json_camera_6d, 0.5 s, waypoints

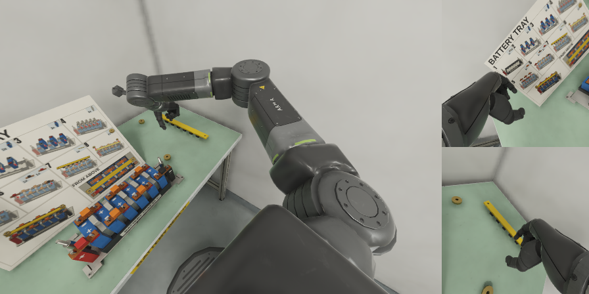R -227 -104 633, -5 67 74, 23 -71 66, 27, tips 15 17 124, 15 76 125, 6 43 74, -10 40 66, -22 39 59. L -527 188 226, -4 67 74, 64 59 -50, 24, tips 15 -19 124, 15 -74 125, 6 -43 74, -10 -40 66, -21 -39 59. Base. Head -42 45. Camera 530, 5 -67 -74
{"right": {"position": [-0.227, -0.104, 0.633], "rotation": [-0.971, -0.207, 0.118, 0.232, -0.712, 0.663], "gripper": 0.027, "thumb": [0.015, 0.017, 0.124], "index": [0.015, 0.076, 0.125], "middle": [0.006, 0.043, 0.074], "ring": [-0.010, 0.040, 0.066], "little": [-0.022, 0.039, 0.059]}, "left": {"position": [-0.527, 0.188, 0.226], "rotation": [0.770, -0.451, 0.450, 0.636, 0.588, -0.499], "gripper": 0.024, "thumb": [0.015, -0.019, 0.124], "index": [0.015, -0.074, 0.125], "middle": [0.006, -0.043, 0.074], "ring": [-0.010, -0.040, 0.066], "little": [-0.021, -0.039, 0.059]}, "base": [0.000, 0.000, 0.000], "head": [-0.732, 0.787]}

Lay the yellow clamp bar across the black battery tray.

{"right": {"position": [-0.201, -0.162, 0.714], "rotation": [-0.868, -0.397, 0.299, 0.494, -0.627, 0.601], "gripper": 0.028, "thumb": [0.015, 0.018, 0.124], "index": [0.015, 0.076, 0.125], "middle": [0.006, 0.043, 0.074], "ring": [-0.010, 0.040, 0.066], "little": [-0.021, 0.040, 0.060]}, "left": {"position": [-0.527, 0.188, 0.226], "rotation": [0.771, -0.451, 0.450, 0.636, 0.589, -0.499], "gripper": 0.024, "thumb": [0.015, -0.020, 0.124], "index": [0.015, -0.074, 0.125], "middle": [0.006, -0.043, 0.074], "ring": [-0.010, -0.041, 0.065], "little": [-0.021, -0.039, 0.059]}, "base": [0.000, 0.000, 0.000], "head": [-0.729, 0.787]}
